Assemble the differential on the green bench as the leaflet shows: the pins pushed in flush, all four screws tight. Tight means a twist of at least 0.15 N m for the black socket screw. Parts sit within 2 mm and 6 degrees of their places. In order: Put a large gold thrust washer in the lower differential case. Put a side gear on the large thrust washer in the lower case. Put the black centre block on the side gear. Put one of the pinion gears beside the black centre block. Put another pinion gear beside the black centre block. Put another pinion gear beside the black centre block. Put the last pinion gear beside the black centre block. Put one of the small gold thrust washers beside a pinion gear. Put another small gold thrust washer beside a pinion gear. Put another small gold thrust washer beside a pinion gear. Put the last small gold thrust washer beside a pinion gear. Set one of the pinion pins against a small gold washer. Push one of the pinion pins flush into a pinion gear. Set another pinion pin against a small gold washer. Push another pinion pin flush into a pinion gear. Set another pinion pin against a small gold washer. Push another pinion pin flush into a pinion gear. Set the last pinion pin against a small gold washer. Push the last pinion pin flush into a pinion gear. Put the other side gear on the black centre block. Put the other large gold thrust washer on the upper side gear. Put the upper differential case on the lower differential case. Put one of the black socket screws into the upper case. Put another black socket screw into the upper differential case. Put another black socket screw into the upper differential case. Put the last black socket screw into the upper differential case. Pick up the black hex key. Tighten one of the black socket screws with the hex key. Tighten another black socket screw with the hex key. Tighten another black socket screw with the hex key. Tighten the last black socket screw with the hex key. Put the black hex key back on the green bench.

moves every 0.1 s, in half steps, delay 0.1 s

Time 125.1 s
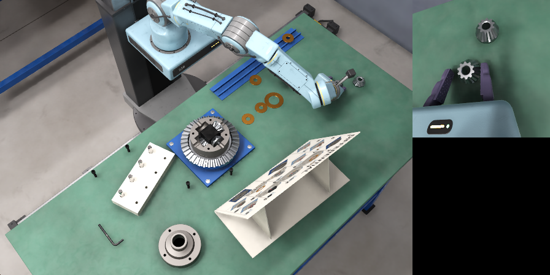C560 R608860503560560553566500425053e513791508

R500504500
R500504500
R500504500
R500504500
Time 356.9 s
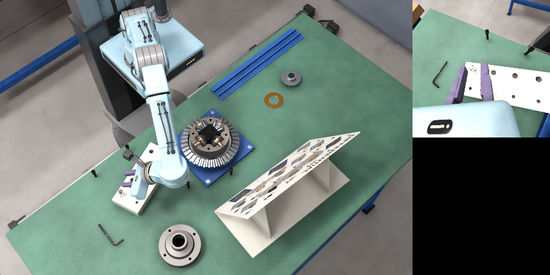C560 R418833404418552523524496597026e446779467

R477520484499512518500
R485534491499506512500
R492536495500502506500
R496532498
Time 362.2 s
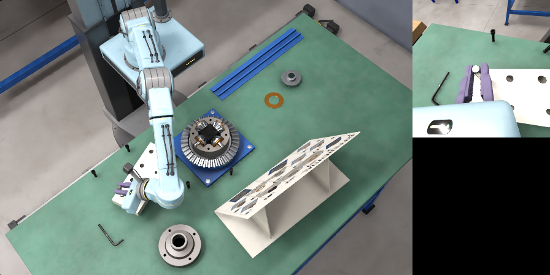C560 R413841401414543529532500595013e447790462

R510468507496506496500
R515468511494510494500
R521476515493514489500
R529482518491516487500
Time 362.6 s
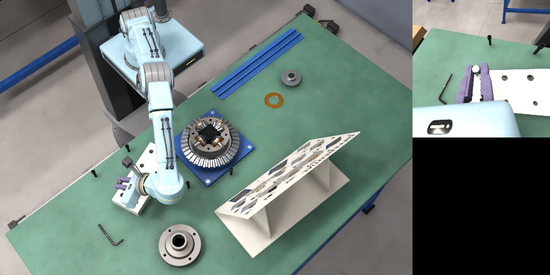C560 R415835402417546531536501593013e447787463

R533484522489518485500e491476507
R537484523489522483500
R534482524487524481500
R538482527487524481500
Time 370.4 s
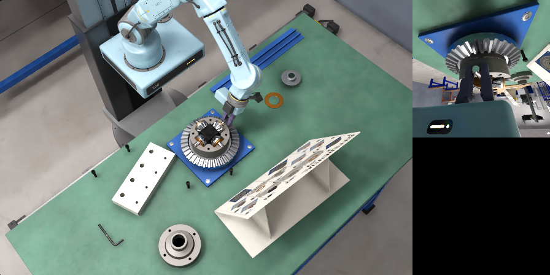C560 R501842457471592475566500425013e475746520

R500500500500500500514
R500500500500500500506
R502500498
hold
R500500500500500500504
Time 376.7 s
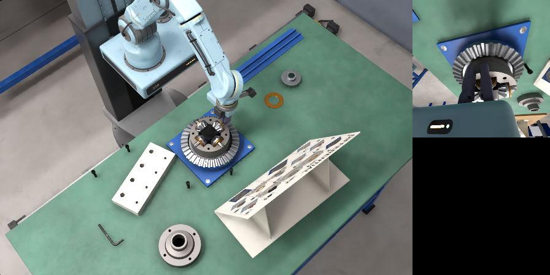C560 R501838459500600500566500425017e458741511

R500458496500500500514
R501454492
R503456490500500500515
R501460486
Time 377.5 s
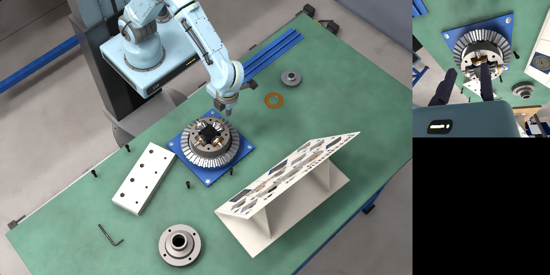C560 R500822453500600500566500425050e455739513

R499488486500500500500
R499492492
hold
hold
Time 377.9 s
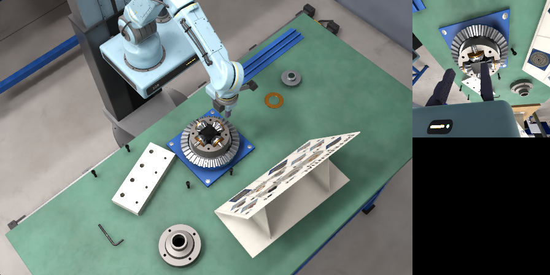C560 R500821452500600500566500425051e455739512

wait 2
R506502504
R511504511
R521506517
R527506522
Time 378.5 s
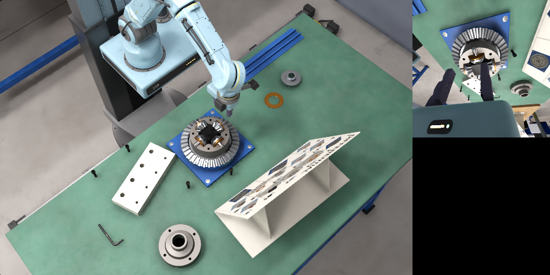C560 R502821453500600500566500425051e455739513

R532508528
R538510535
R543510541
R547510547
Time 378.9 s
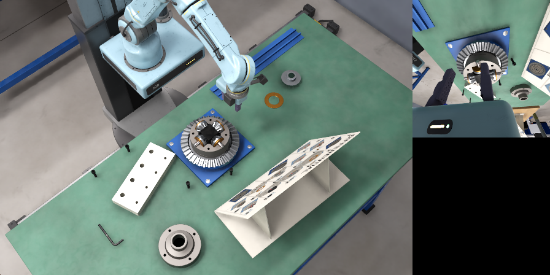C560 R511823461500600500566500425051e460739516

R551510552
R552512554
R553512550
R553512546
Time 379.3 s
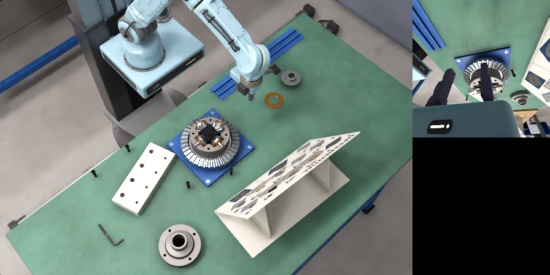C560 R521826471499600500566500425051e464740519

R553514546
R555518548
R555518548
R553514548
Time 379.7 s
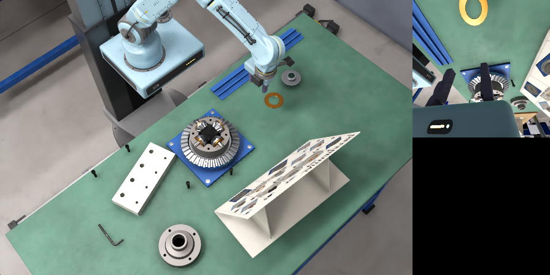C560 R534830483499600500566500425051e473744523

R551512550
R551512552
R553512552e529516512
R553512552
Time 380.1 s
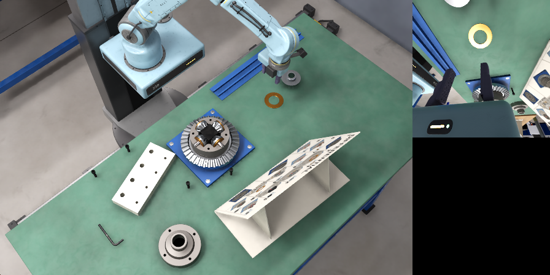C560 R546832494499600500566500425051e480747526

R553514550
R551522548
R543534541
R536544533
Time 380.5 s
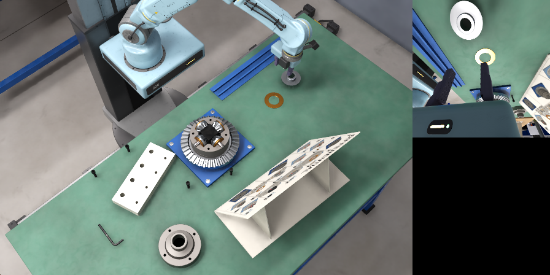C560 R557837504499600500566500425051e487752530

R530548526
R525546520
R517538515
R513530511
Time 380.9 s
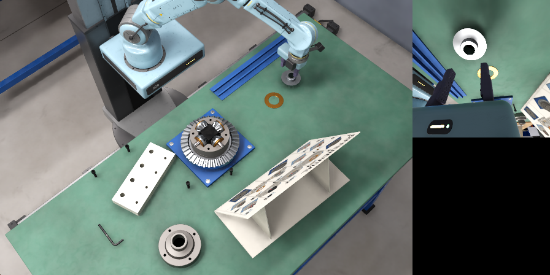C560 R562846509499600500566500425051e493757531

R511522509
R510514507
R504506504
hold
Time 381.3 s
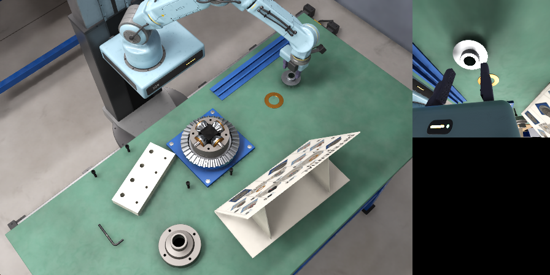C560 R565850510500600500566500425051e496761532

hold
hold
R500506500
R502514500
R504518500
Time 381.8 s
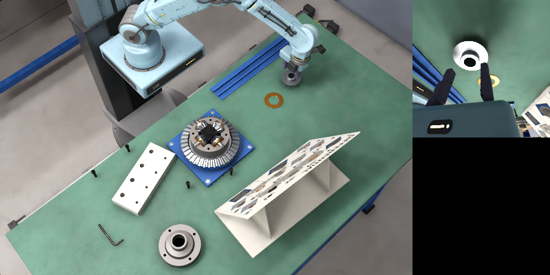C560 R565852511500600500566500425051e497761531

R504518500
R502516500
R500514502
R500512502
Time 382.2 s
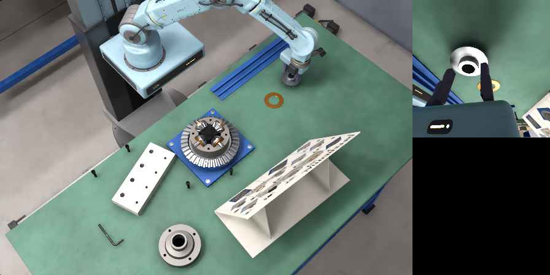C560 R565856511500600500566500425051e498763531

R500510500500500500493
R498506502
R496502504
R496500504
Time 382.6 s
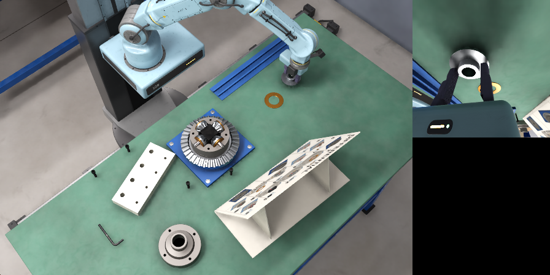C560 R565857511500600500566500425044e498763531

R498502502
R498502500
hold
hold
R500500500500500500494
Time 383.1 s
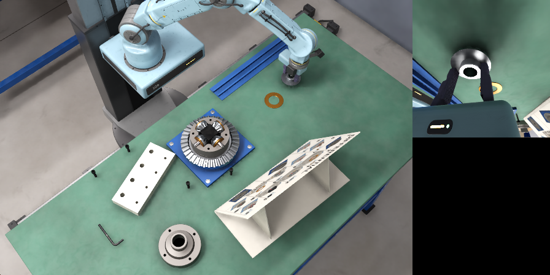C560 R564857511500600500566500425044e498763532

hold
hold
hold
R500500500500500500490
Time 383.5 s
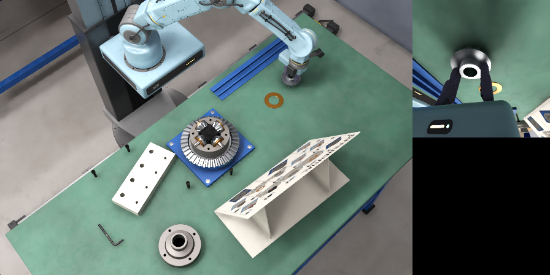C560 R564857511500600500566500425038e498763532

hold
hold
hold
hold
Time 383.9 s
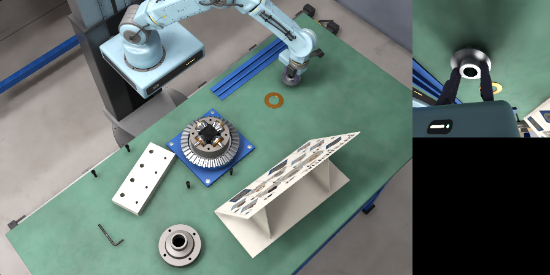C560 R564857511500600500566500425037e498763532

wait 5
R500492500
R502486500
R500476500
R498470498
R500460498
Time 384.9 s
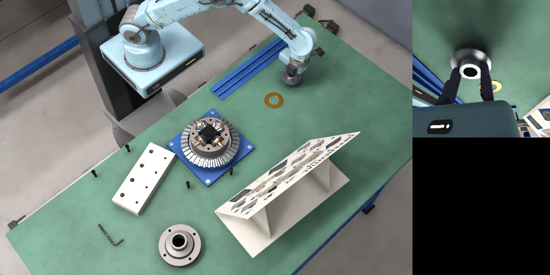C560 R564854511500600500566500425037e497761532

R498458498
R491456491
R479458481
R466464468
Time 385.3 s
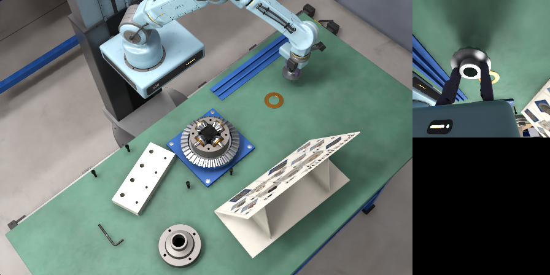C560 R563845510500600499566500425037e493757532

R455468459
R451470457e460470475
R451472455
R449472456
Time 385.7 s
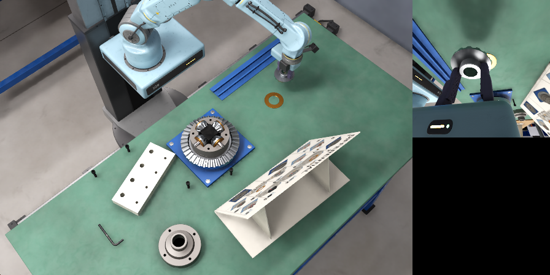C560 R553839501500600499566500425037e484750527

R447472456
R449472454
R453474453
R455474455
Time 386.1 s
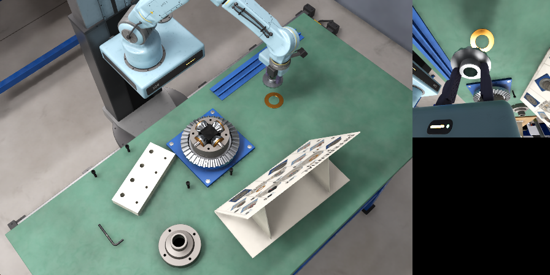C560 R542833491500600500566500425037e476745524

R453474457
R451472455
R451472455
R451474457
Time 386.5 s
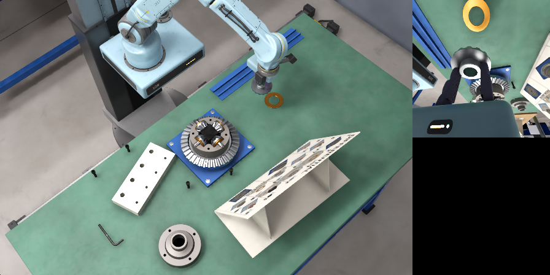C560 R531828481500600499566500425037e469741522

R451474457
R453476455
R451478453
R449486452
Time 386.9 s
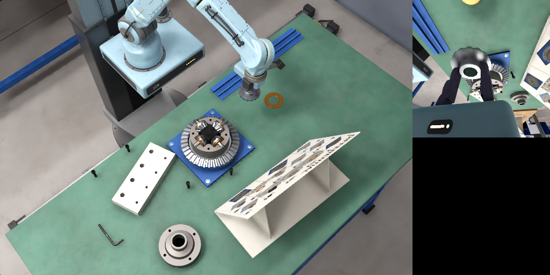C560 R520823471500600500566500425037e462739519

R449494450
R449498450
R449496450
R447496452
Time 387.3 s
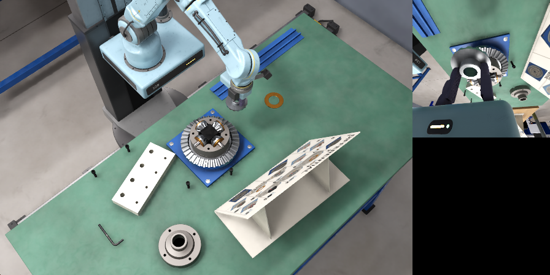C560 R509822460500600500566500425037e458739516

R447496452
R449494454
R453492457
R459496461
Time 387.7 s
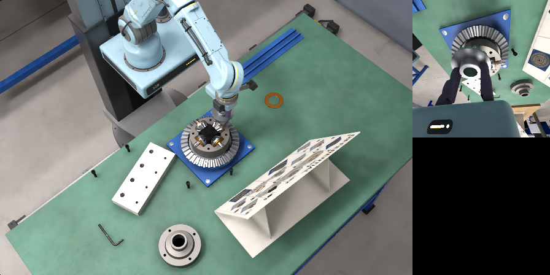C560 R497821450500600500566500425037e454739511

R462500465
R468506472
R475512478
R485520489
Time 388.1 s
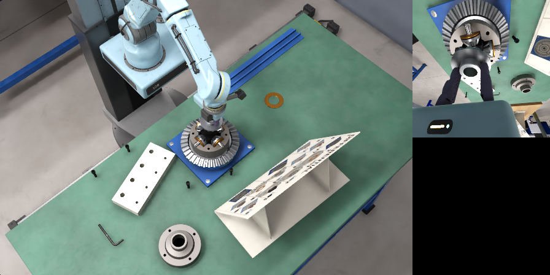C560 R489822442500600500566500425037e452740508

R494522498
R500518502
R500514500
R500506500
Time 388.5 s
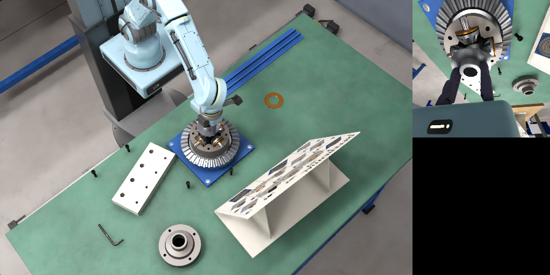C560 R488827442500600499566500425037e453741506

hold
hold
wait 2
R500500500
R500502500
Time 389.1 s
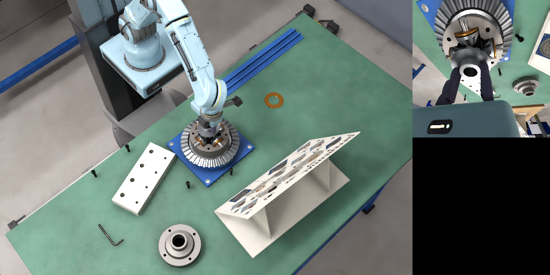C560 R488827442500600499566500425037e453741506

R502506500e495504492
R502506500
R500506498
R502504502
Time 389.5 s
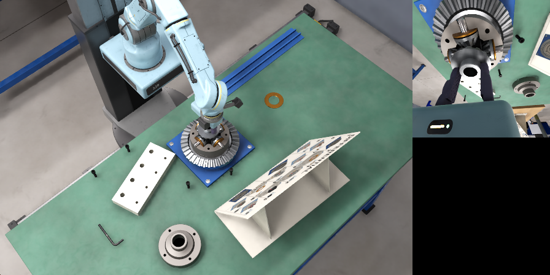C560 R488829441500600499566500425037e452742505

R500502502
R500500502
R500500500
R500500500
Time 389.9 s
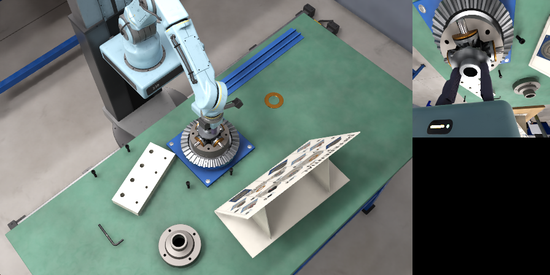C560 R489830442500600499566500425037e452742505

R500500500
hold
R500500500
hold
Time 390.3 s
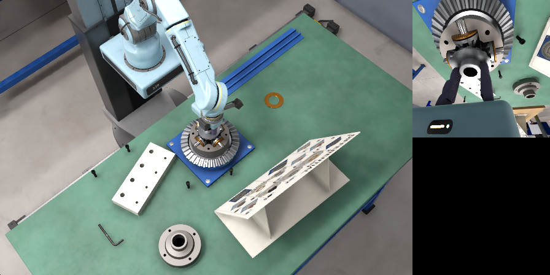C560 R489830441500600500566500425037e452742505

R500500500
R500500500
hold
hold
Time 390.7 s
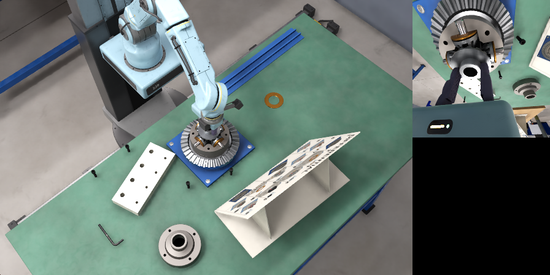C560 R489831441500600500566500425037e453742504

R500500500
R500502500
hold
hold
R500502502500500500514
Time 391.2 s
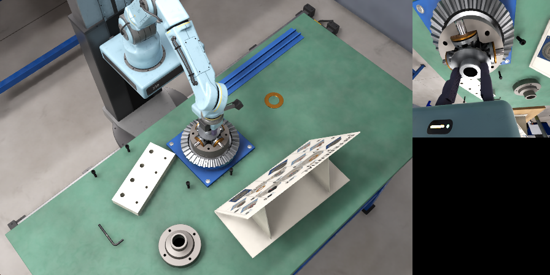C560 R489831441500600500566500425037e453742504

R500500502500500500505
hold
hold
hold
